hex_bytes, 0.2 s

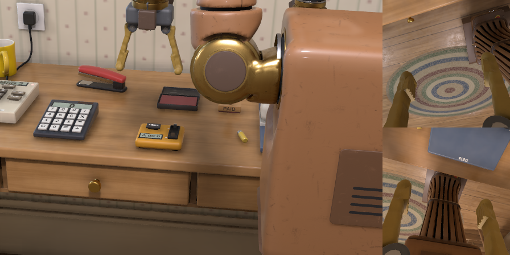R 259 457 1296, 0 100 0, 100 0 -8, 100. L -65 430 1193, 0 100 -1, 100 0 -8, 100. Camera 690, 2 43 90, 100 -4 0

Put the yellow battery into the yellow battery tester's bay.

80180680A8008008000007FF80E80D800800800000
